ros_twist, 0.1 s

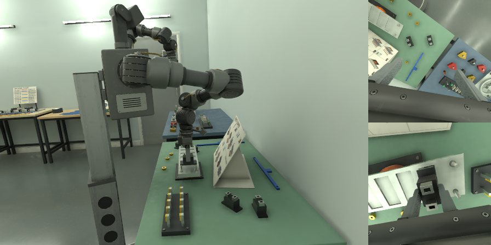R 298 -99 131, 0 0 -100, -34 -94 0, 35. L 402 399 522, 0 0 -100, 0 100 0, 110. Base. Camera -49 -1048 552, 33 92 -23, 94 -35 -6

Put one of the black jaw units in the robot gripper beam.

right_twist: {linear: {x: -0.005, y: 0.000, z: -0.018}, angular: {x: 0.00, y: 0.00, z: 0.00}}
right_gripper: {position: 0.000}
left_twist: {linear: {x: 0.000, y: 0.000, z: 0.000}, angular: {x: 0.00, y: 0.00, z: 0.00}}
left_gripper: {position: 0.110}
cmd_vel: {linear: {x: 0.000, y: 0.000}, angular: {z: 0.00}}
